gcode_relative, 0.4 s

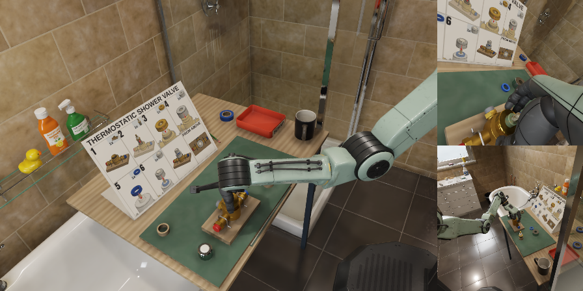R 640 291 920, 0 0 -100, 41 -91 0, 52, tips 19 20 148, 31 91 150, 8 91 150, -14 48 79. Camera 342 872 1691, 36 -67 -65, -91 -41 -9

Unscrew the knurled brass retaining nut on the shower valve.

G91 G1 X0.0 Y0.0 Z0.0 A0.0 B0.0 C0.0 S28.8
M100 (thumb) 0.3 9.1 -0.8
M100 (index) 0.0 -7.5 0.0
M100 (middle) 0.0 -8.4 -1.5
